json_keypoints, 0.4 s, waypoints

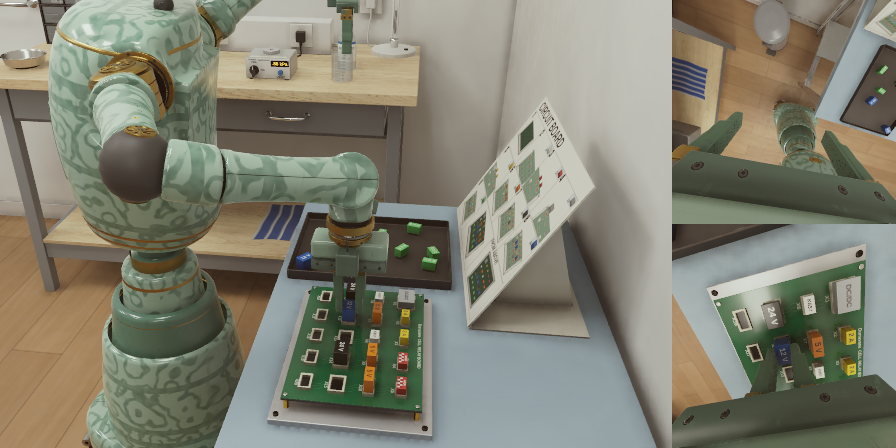R 450 -436 62, 0 -1 -100, 100 -9 1, 19. L 427 210 317, 0 0 -100, 0 -100 0, 110. Base. Camera 460 -1265 654, -3 88 -48, 100 4 0
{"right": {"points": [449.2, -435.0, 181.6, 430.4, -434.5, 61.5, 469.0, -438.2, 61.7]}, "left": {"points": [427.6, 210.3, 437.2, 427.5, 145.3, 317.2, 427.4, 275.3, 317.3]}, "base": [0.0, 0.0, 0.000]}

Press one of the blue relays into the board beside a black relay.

{"right": {"points": [450.3, -434.4, 184.0, 425.4, -432.9, 64.2, 474.0, -437.5, 63.9]}, "left": {"points": [427.5, 210.7, 437.4, 427.6, 145.7, 317.4, 427.4, 275.7, 317.4]}, "base": [0.0, 0.2, 0.000]}
